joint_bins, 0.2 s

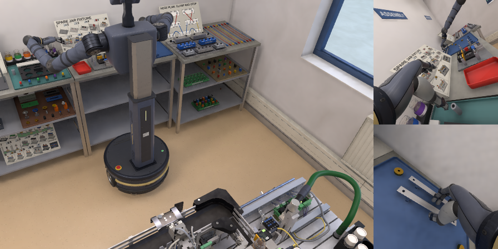R joints 83 42 -109 60 -102 33 -149, 709 -351 40, 0 0 -100, 100 -1 0, 29, tips 15 25 124, 24 69 125, 6 69 125, -10 41 66, -22 39 59. L joints 38 39 -6 63 102 -91 -76, 581 328 143, 15 -48 -86, -25 83 -50, 96, tips 15 12 123, 21 -106 124, 4 -106 125, -13 -107 122, -28 -104 102. Torso joints 732. Base. Camera -1597 701 1247, 61 -45 -65, -53 -84 8

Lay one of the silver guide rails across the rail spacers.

127 128 128 128 127 127 129 77 128 128 128 128 128 128 128 128 128 128 128 128 128 128 128 128 128 128 128 128 128 128 255 128 128 128 128 128 128 128 128 128 128 128 128 128 128 128 128 128 128 128
